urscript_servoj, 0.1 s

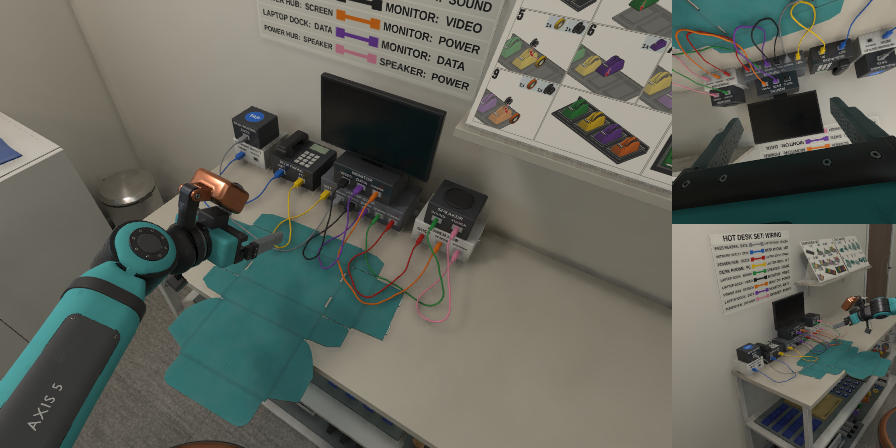R joints -37 -31 127 -49 35 58, 485 198 1052, 88 11 -47, -13 99 -1, 110. Camera 226 -213 1555, 53 43 -73, 66 -76 3
servoj([-0.6473, -0.5342, 2.2195, -0.8619, 0.6152, 1.0104])
rq_move(0)

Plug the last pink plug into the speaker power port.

servoj([-0.7454, -0.5497, 2.2154, -0.9157, 0.6905, 1.0939])
